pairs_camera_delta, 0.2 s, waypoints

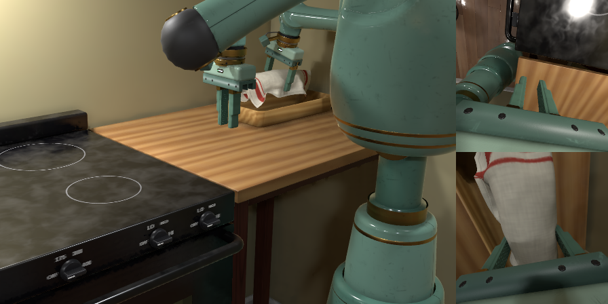R 151 -216 1846, -19 86 48, -67 -47 58, 76. L 0 -66 1251, -2 95 31, -67 -25 70, 22. Base. Camera 472, 2 -95 -31

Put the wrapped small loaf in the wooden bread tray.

R: position x=-2 y=+10 z=+4 rotation rx=+2.5 ry=-1.5 rz=+1.7 grip=-1 | L: position x=+0 y=+0 z=+0
